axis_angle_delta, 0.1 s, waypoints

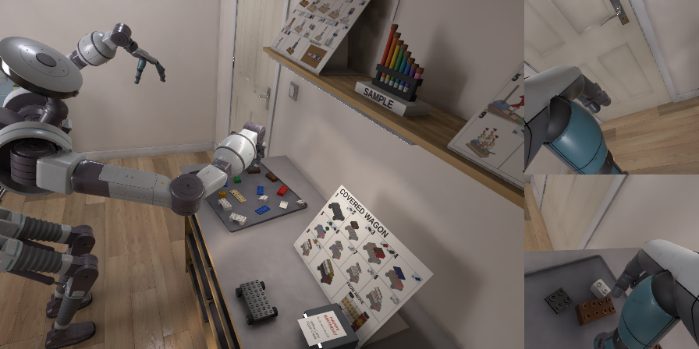R 968 -106 69, -1 -1 -100, 79 61 -1, 37, tips 21 18 153, 21 97 155, 9 54 93. L 599 481 329, 0 0 -100, -98 -18 0, 119, tips 21 14 152, 30 -130 154, 6 -130 154. Camera 269 -1279 866, 46 71 -53, 87 -47 11

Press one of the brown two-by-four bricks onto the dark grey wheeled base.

right position: 0.2 0.4 0.0; rotation: -0.04 -0.04 -1.00 8.5; gripper: 4.1; thumb: 0.0 -0.4 0.0; index: 0.0 0.4 0.0; middle: 0.0 0.0 -0.1
left position: 0.1 0.0 -0.1; rotation: 0.32 0.22 -0.92 0.4
